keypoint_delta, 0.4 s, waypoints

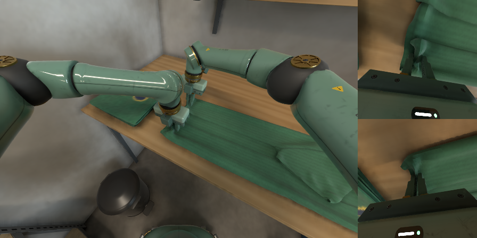R 51 390 428, -4 100 -7, 88 0 -47, 5. L -19 392 289, 6 99 11, 89 0 -46, 22. Base. Head 0 50. Camera 414, 0 77 64, 100 0 0

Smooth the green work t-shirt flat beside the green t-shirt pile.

R501501500503500497495500501 L479500510502500500502500500 B500500500
